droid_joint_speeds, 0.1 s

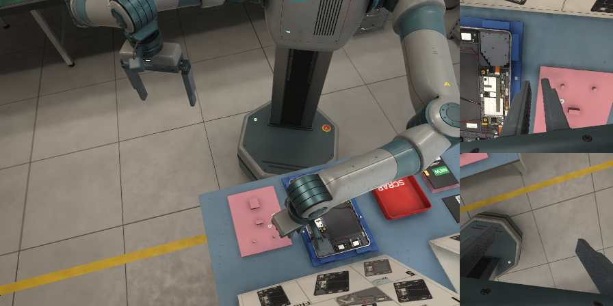R joints 97 63 -69 119 -73 111 -120, 475 -355 279, 0 0 -100, 0 -100 0, 128. L joints 83 11 -85 69 82 -91 95, 708 25 57, 0 0 -100, 62 -79 0, 17. Torso joints 655. Base. Camera 952 -47 882, -48 -16 -86, -20 98 -7

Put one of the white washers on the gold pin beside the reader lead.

[0.00, -0.01, 0.00, 0.00, 0.00, 0.00, 0.02, 0.00, -0.13, -0.16, -0.01, -0.03, -0.17, 0.11, 0.42, 0.86, 0.000, 0.000, 0.000, 0.00]
